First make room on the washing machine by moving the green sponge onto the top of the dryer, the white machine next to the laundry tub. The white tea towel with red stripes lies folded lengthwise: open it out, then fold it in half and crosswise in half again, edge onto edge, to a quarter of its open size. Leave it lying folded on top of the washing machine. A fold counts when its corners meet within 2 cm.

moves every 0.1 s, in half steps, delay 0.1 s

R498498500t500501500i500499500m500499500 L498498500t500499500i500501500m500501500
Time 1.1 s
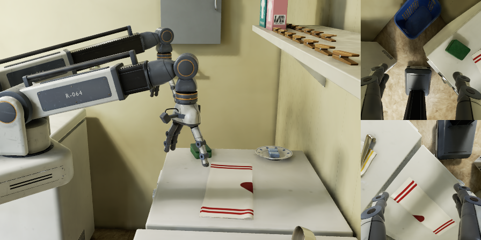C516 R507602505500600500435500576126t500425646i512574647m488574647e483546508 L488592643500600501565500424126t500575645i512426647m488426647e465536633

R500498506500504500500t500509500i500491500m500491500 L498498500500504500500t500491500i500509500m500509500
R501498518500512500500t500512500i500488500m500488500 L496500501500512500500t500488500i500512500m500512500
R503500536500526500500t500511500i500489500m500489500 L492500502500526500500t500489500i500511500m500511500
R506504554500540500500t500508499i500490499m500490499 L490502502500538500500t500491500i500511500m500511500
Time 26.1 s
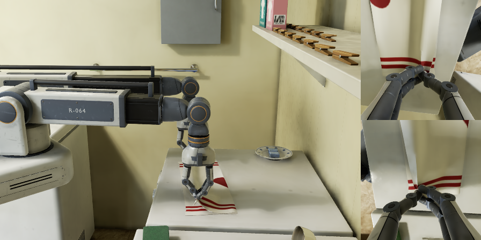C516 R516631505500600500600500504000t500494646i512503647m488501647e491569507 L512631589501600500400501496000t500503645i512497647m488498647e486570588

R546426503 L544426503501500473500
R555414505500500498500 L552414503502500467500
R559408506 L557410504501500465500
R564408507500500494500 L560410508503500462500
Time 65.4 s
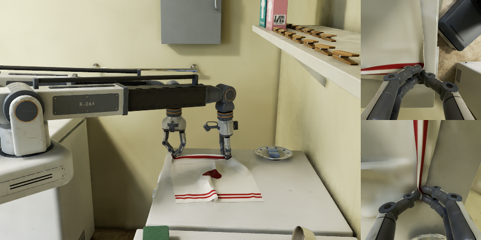C516 R548641601506600503496497600008t500488645i512513646m488511646e522578587 L498638605501600498401501515000t500505646i512494647m488495648e472576602

Rt500486500i500507500
Ri500503500
Rt500494500
hold
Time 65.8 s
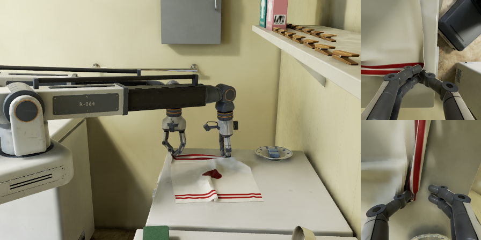C516 R548641601506600503496497600034t500472645i512523646m488523647e522578587 L498638605501600498401501515000t500505646i512494647m488495648e472576602

Rt500499501
Rt500501501
Rt500502501
Rt500502501
R498494500t500500501i500502500m500502500
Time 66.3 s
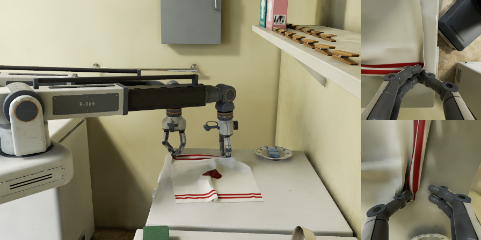C516 R548641601506600503496497600034t500472646i512523646m488523647e522578587 L498638605501600498401501515000t500505646i512494647m488495648e472576602

R498484500
R496470499t500501500
R493454496
R488448485500508502500
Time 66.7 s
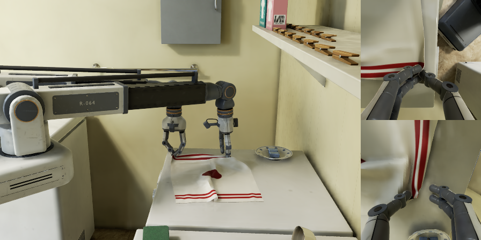C516 R548637601506600503496497600035t500472646i512525646m488525647e521575587 L498638605501600498401501515000t500505646i512494647m488495648e472576602

R481450468500520502500
R471460443499532504500t500506499i500496500m500495500
R463468421499544504500
R458478407499554504500i500496500m500495500
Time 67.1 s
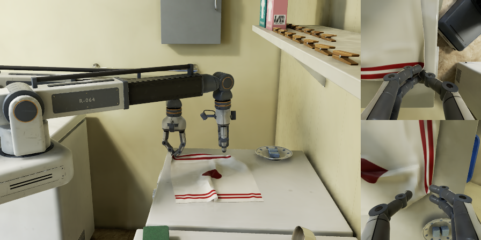C516 R543628592505600502513497599031t500476646i512524646m488523647e518567582 L498638605501600498401501515000t500505646i512494647m488495648e472576602

R455480402499558504500t500501500i500499500m500499500
R456482402500558506500t500504499i500497499m500497499
R456484402500558506500t500501500i500498500m500499500
R453490403499558504500t500502500m500498500
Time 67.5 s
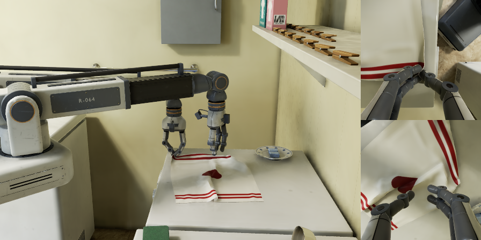C516 R534624569502600501556498583022t500480645i512520646m488519646e509564560 L498638605501600498401501515000t500505646i512494647m488495648e472576602

R447498404499556504500t500504499i500497500m500496499
R445508407499554502500t500501500i500500501m500499500
R444516409499552502500t500499500m500501500
R442520409498552500500
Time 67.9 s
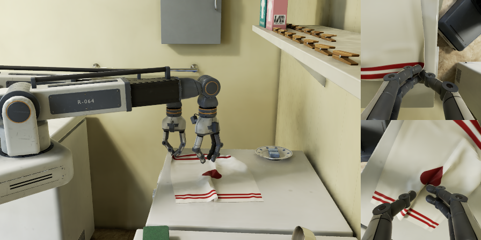C516 R524626552500600500581499558019t500482645i512519646m488517646e501564547 L498638605501600498401501515000t500505646i512494647m488495648e472576602

R442522409500552500500t500498501
R444520411500550500500
R445520415498548500500
R453516429498540500500
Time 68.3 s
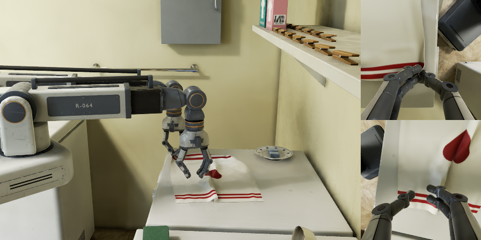C516 R511631531500600500598500520022t500480646i512520647m488519646e486569528 L498638605501600498401501515000t500505646i512494647m488495648e472576602

R466510449500528500500i500499500
R480504470500516500500
R491500488
R498498499498502500500
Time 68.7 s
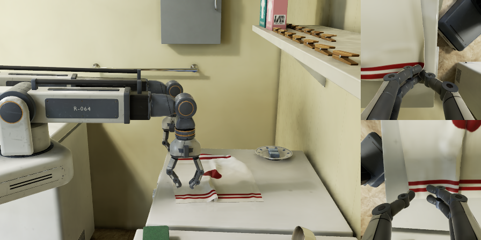C516 R507633524500600501600500506022t500480646i512519647m488519646e481571522 L498638605501600498401501515000t500505646i512494647m488495648e472576602

hold
hold
L496502501502492501500
L495506503503486503500t500491496m500508496
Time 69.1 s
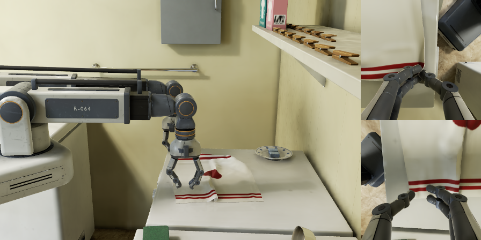C516 R507633524500600500600500506022t500480646i512519647m488519646e481571522 L498638605501600498401501515000t500505646i512494647m488495648e472576602

L495504503502488501500t500496497i500503498m500504497
L496500501t500505498i500496499m500495498
Lt500511499i500491499m500490499
Lt500512500i500491500m500489500
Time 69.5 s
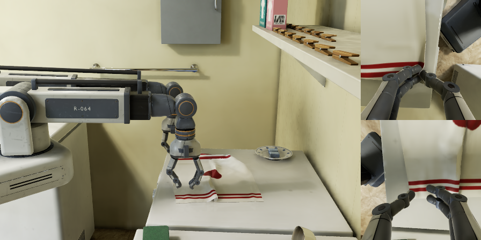C516 R507633524500600500600500506022t500480646i512519647m488519646e481571522 L497639606499600500400499508000t500507645i512492646m488494646e472577602

Lm500491500
Lt500504500m500496500
hold
hold
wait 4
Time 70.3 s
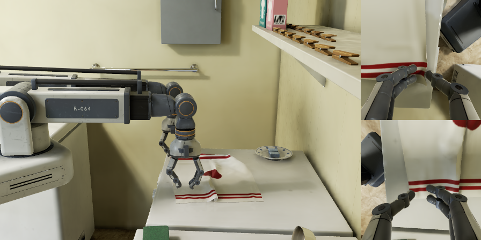C516 R507633524500600500600500506022t500480646i512519647m488519646e481571522 L497639606500600500400500508016t500517645i512484647m488484646e472577602

hold
L498488500t500503500i500497500m500497500
L500478500
L503472497500498500500
L509474494500494500500
L515480492500492500500
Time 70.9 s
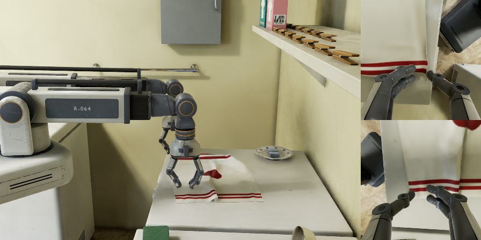C516 R507633524500600500600500506022t500480646i512519647m488519646e481571522 L498636605500600500400500507021t500520645i512482647m488482646e473574602

L515488492500492500500
L509494494
hold
hold
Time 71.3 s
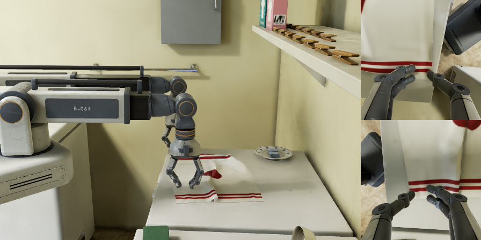C516 R507633524500600500600500506022t500480646i512519647m488519646e481571522 L501634604499600500400499502022t500520645i512481647m488481646e476572601

hold
R495510495 L495508503500496500500
R492524492 L494518508500492500500
R490530492 L492524508500490500500
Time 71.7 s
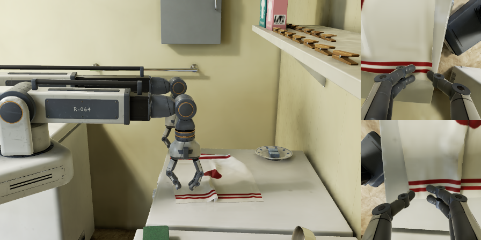C516 R506635523500600500600500506022t500480646i512519647m488519646e481571522 L500635604499600500400499501022t500520645i512481647m488481646e476573601

R493528496 L494524508500492500500
R495524497 L495522503500494500500
R498518499 L497518503
L498508500
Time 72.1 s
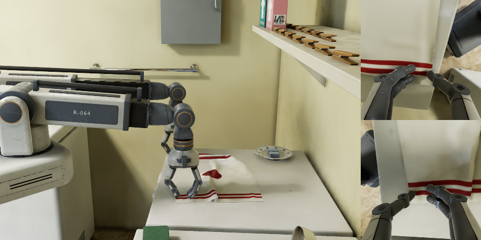C516 R505641522500600500600500506022t500480646i512519647m488519646e480576521 L499640605499600500400499495022t500520645i512481647m488481646e475578602

R498500500
hold
Ri500501500 Lm500499501
Lt500500501
L498504500
Li500499501
L498506500
Rt500499500 Lm500499501
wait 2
Rt500504500i500495500m500496500 Lt500495500i500505500m500505500
hold
Rt500504500i500495500m500496500 Lt500494500i500505500m500505500
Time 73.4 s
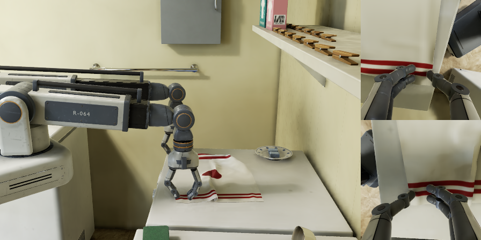C516 R505641522500600500600500506021t500481645i512518647m488519646e480577521 L499641605500600500400500495020t500519646i512482647m488482647e475578602

Rt500504500i500495500m500496500 Lt500495500i500505500m500505500
Rt500504500i500495500m500496500 Lt500495500i500505500m500504500
Rt500504500i500495500m500496500 Lt500496500i500505500m500504500
Rt500504500i500495500m500496500 Lt500496500i500504500m500504500
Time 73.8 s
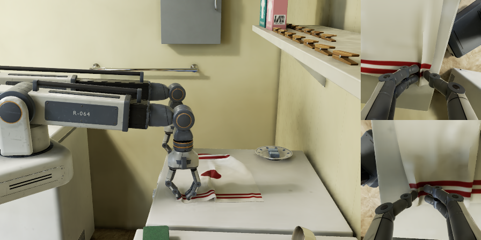C516 R505641522500600500600500506010t500486645i512512646m488514646e480577521 L499641605499600500400499495007t500512645i512488646m488488646e475578602

Rt500504500i500495500m500496500 Lt500496500i500504500m500504500
Ri500495500m500496500 Li500504501m500504501
Rt500504500i500495500m500496500 Lt500496501i500504501m500504501
Ri500495500m500496500 Li500504500m500504500
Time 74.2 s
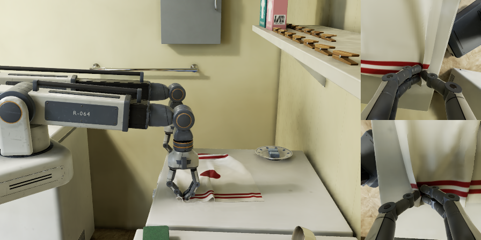C516 R505641522500600500600500506000t500490645i512507647m488509646e480577521 L499641605499600500400499495000t500508645i512493646m488493646e475578602

Rt500504500i500495500m500496500 Lt500499500i500506500m500505500
Rt500504500i500495500m500495500 Lt500498499i500502499m500502499
Rt500505500m500495500 Lt500494497i500505498m500504498
Rt500500499m500494500 Lt500491496i500506497m500505497
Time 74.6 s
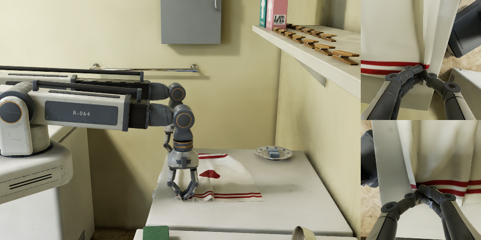C516 R505641522500600500600500506000t500492646i512503648m488506647e480577521 L499640605499600500400499495000t500508646i512495647m488496647e475578602

Rt500504498i500495498m500496498
Rt500508497i500492497m500494497 Lm500505498
Rt500510497i500493497m500494497
Ri500493497
Rt500509496
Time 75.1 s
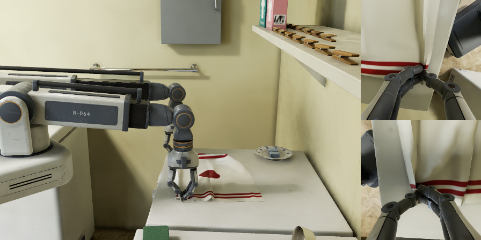C516 R505641522500600500600500506000t500493646i512502647m488504647e480577521 L499641605499600500400499495000t500507645i512495647m488496646e475578602

hold
hold
R502494501 L500500500
R502486501 L502490500
R504472501 L506476499
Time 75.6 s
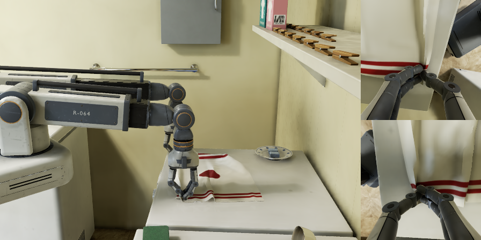C516 R506641522500600500600500506000t500495645i512499646m488504647e480577521 L499640605499600500400499495000t500507645i512495647m488496646e475578602

R504460501 L508460498
R506454500 L510454498
R506456500 L508456498
R504466501 L506466499
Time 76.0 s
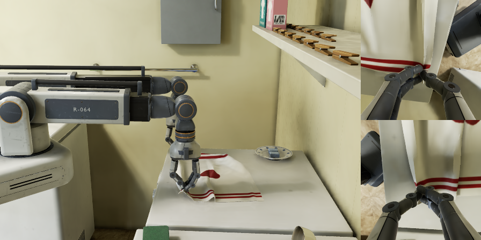C516 R507633522500600500600500506000t500495645i512500647m488504647e481572521 L502633605499600500400499495000t500507645i512495647m488496646e477573602

R502478501 L504478499
R500488502 L502486500
hold
hold
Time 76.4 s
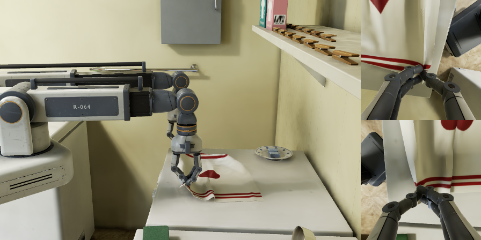C516 R508629523500600500600500506000t500495645i512500647m488504647e482568521 L503629605499600500400499495000t500507645i512495647m488496646e478568601

hold
hold
hold
L498500500
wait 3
R498514500 L498512500
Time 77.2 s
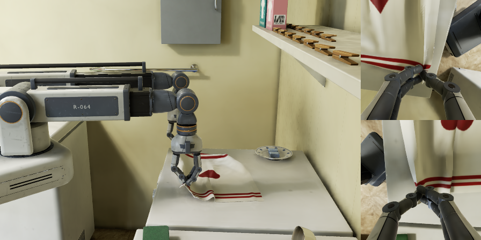C516 R508629523500600500600500506000t500495645i512500647m488504647e482568521 L503629605499600500400499495000t500507645i512495647m488496646e478569601

R498532500 L498528500
R498544500 L498540500
R498544499t500506497i500496498m500494497 L496540501t500493497
R498534499t500500499i500503499m500501498 L496532501t500499499i500499499m500498500
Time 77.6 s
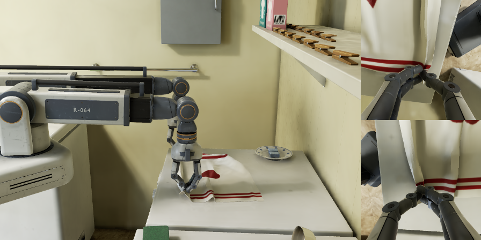C516 R508637523500600500600500506000t500495645i512500647m488504647e483572521 L503636605499600500400499495000t500507645i512495647m488497646e478573601

R498520500t500487500i500516500m500513499 L498518499t500511500i500488500m500486501
Rt500480501i500523501m500519500 L498506499t500520500i500480500m500480500
Rt500479501i500519501m500520501 Lt500520500i500480500m500480500
Rt500487500i500516500 Li500487500m500487500
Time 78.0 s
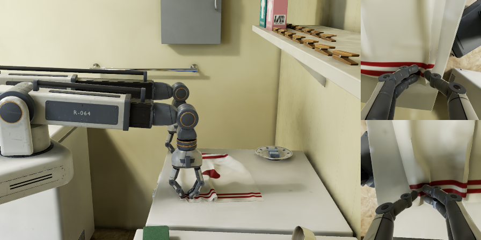C516 R508641523500600500600500506017t500482646i512515647m488516647e483577521 L502640605499600500400499495018t500519646i512483647m488484646e478577601

Lt500505500
Ri500505500
L498498500
hold
L498496500
R500488500 L500490500
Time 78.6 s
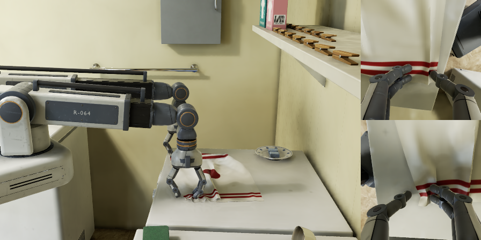C516 R508641523500600500600500506036t500473645i512526647m488526647e483577521 L502640605499600500400499495036t500527645i512474647m488474647e478577601

R500480500 L502484500
R500478500 L502482500
R502480500 L500482500
R502486500 L500488500
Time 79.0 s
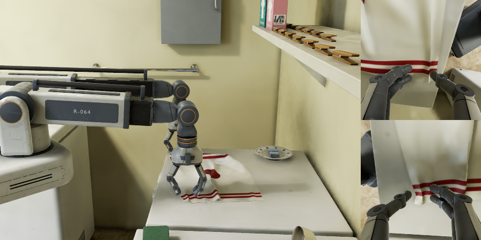C516 R508637523500600500600500506036t500473645i512526647m488526647e483574521 L503637605499600500400499495036t500527645i512474647m488474647e478575601

hold
hold
hold
R507500496500494500500 L491502498500498500500
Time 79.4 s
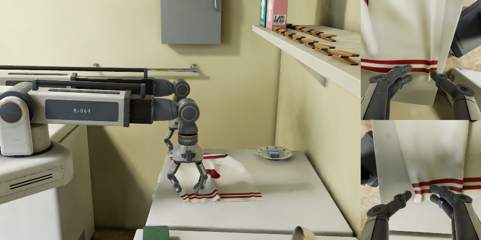C516 R509636523500600500600500506036t500473645i512526647m488526647e483573521 L503636605499600500400499495036t500527645i512474647m488474647e479575601

R517506494500488500500 L487506497500494500500
R517512494500490500500 L489510497
R510518498500494500500 L493514498
R502518500 L496516499
